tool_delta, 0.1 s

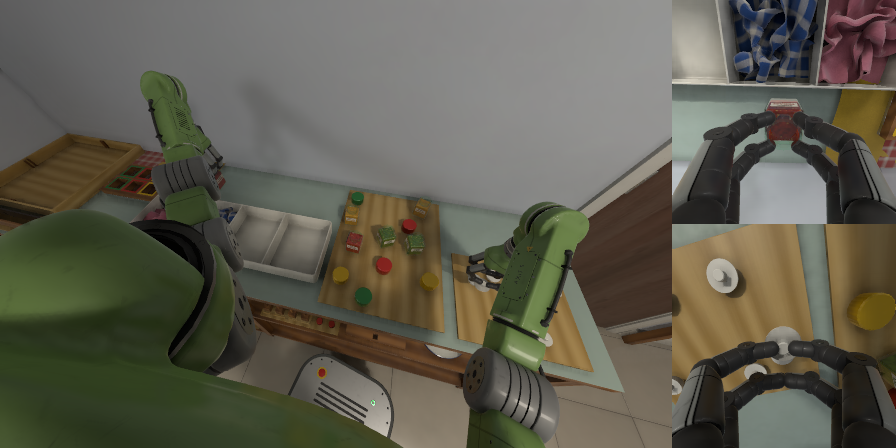R 412 594 256, 0 100 0, -90 0 43, 8, tips 18 -12 130, 18 12 131, -18 6 128, -18 -6 128. L -435 501 613, -1 100 1, -97 -1 23, 18, tips 19 17 145, 18 -17 145, -18 -17 145, -18 17 145. Base. Head 26 53. Camera 669, 0 80 60, 100 0 0

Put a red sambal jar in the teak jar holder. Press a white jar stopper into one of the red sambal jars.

R500500500500500500492t500508495i500488493m500495497r500506497 L500500499500500500486t499490496i500515494m500514495r500486495 B500500500
